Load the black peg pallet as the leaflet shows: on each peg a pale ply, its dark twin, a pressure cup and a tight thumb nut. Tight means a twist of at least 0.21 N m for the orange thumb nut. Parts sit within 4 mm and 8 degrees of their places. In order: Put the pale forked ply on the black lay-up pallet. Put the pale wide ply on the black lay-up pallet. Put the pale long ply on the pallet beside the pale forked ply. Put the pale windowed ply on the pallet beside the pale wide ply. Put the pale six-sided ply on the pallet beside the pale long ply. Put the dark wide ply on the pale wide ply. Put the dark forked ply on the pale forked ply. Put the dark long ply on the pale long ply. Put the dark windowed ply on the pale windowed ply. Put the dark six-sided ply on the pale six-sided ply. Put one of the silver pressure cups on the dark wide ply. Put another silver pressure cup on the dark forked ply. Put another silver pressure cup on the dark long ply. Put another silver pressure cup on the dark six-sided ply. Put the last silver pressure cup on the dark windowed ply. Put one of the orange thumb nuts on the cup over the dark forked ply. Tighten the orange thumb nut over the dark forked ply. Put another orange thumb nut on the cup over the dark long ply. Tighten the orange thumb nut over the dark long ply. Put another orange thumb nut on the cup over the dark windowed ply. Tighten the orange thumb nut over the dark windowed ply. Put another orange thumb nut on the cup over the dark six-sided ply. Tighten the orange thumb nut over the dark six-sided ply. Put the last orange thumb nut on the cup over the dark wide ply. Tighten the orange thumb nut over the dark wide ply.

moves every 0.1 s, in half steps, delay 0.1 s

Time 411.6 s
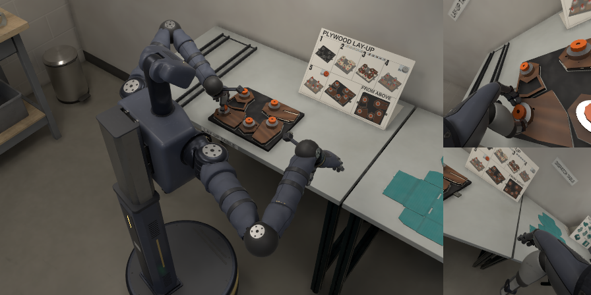C546 R571802499500600500579500561096t515488623i521606624m504606625r487607622l472604602e514768414 L490825617501600499502499400038t515479625i524427625m507427625r490459566l478460559e444750650

L498498500502416502500e552450454
L498498500500446502500e531466467
L500498500
hold
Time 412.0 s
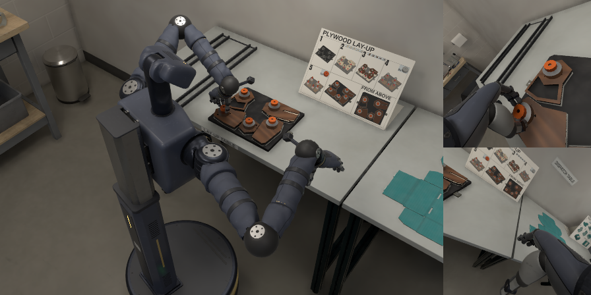C546 R571802499500600500579500561096t515488623i521606624m504606625r487607622l472604602e514768414 L490825617501600500543500410038t515479625i524427625m507427625r490459566l478460559e451743644

hold
L498500500t500496500i500501501m500503500
L498500500500502502500t500494500i500504501m500505500
L498500500500504502500t500494500i500505500m500505500
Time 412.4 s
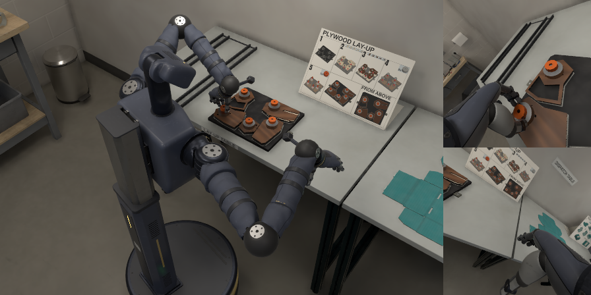C546 R571802499500600500579500561096t515488623i521606624m504606625r487607622l472604602e514768414 L490825617500600500542500409033t515477625i524428626m507430625r490459566l478460559e451743644

L498500500500506500500t500499500i500507500m500505500
L498500502500508500500i500507499m500505500
L500500502500514500500i500506500m500505500
L500500500500530500500t499496499i499502500m500501500
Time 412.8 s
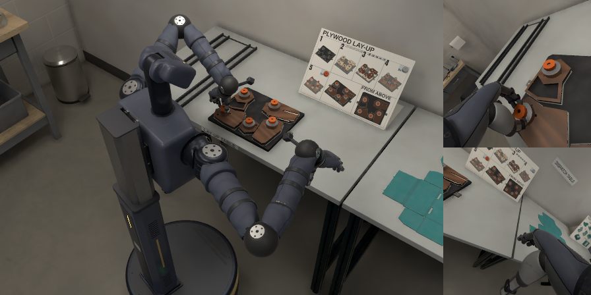C546 R571802499500600500579500561096t515488623i521606624m504606625r487607622l472604602e514768414 L490825617500600500536500407028t516477625i524435626m507435626r490459566l478460559e450742644

L500500500500548500500t500484496i499506498m500504498r500500499l501500499
L502500500500574500500t501474492i498511496m499509496r500500497l501500497
L502500502500594500500t503468488i498516494m499513494e439488525
L500500502500602498500t504469489r500500497l500500497
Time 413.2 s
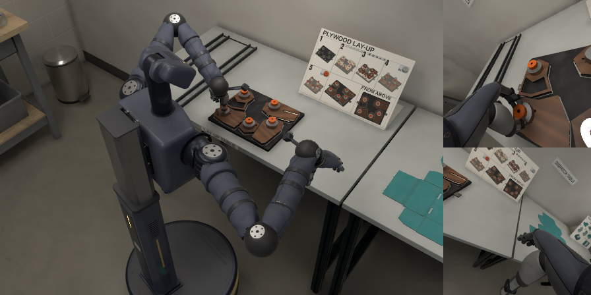C546 R571802499500600500579500561096t515488623i521606624m504606625r487607622l472604602e514768414 L490825617499600500483500401024t515474624i524435625m506436625r490459563l479460557e442741648

L500500502500604498500r500500497e399502536
L502500502500604500500l500499498
L502500500500604500500r500500497l501499498e379520529
L502500500498600500500
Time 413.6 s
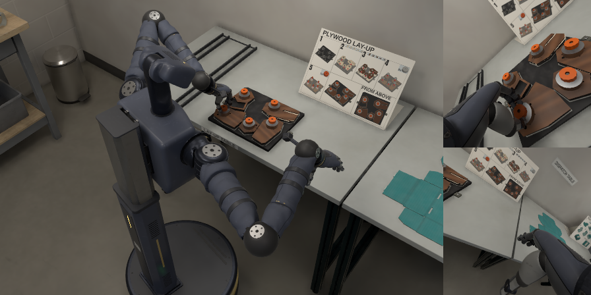C546 R571802499500600500579500561096t515488623i521606624m504606625r487607622l472604602e514767414 L490825617499600500424500436023t515474624i525435625m506436625r490459560l479460555e425742654

L500500500498594500500i497516495r500499497l500499498e402516508
L500500498500578498500e440498497
L500500498500562498500e472478489
L500500498498552500500t502470489r499499499l500499498
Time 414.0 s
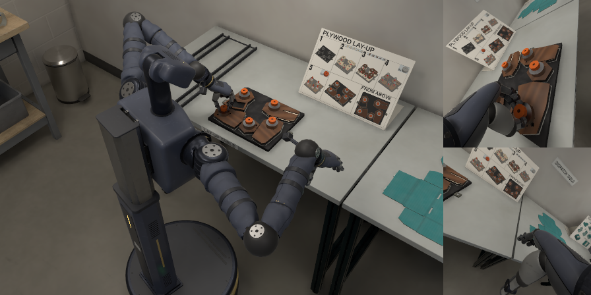C546 R571802499500600500579500561096t515488623i521606624m504606625r487607622l472604602e514768414 L490825617500600501400500496023t516474624i524435626m506436625r490459557l479459552e405744655

L500500498498550500500
L500500500500548500500e500490496
L502500500502546500500e494526510
L502500500500548500500e489554520
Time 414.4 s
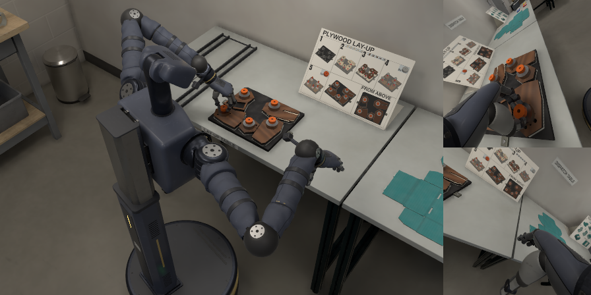C546 R571802499500600500579500561096t515488623i521606624m504606625r487607622l472604602e514768414 L490825617500600501407499536023t515474624i524435626m506436625r490458557l478458551e403741654

L500500500500548500500e489566522
L500500498500550500500e499566520
L500500498500566500500e513572519
L500500498500584500500
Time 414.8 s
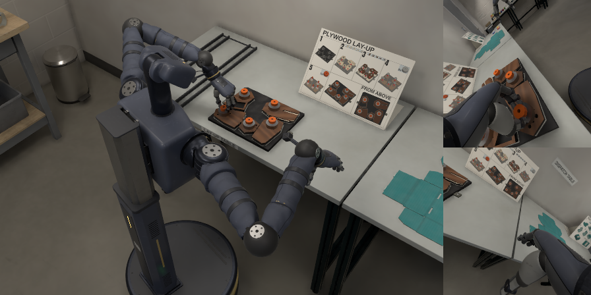C546 R571802499500600500579500561096t515488623i521606624m504606625r487607622l472604602e514768414 L491825617500600501430499571023t515474624i524435626m506436625r490458557l478458551e403756659

L500500498500594500500
L500500498500602500500
L498500498498606500500e588510496
L498500498500606500500
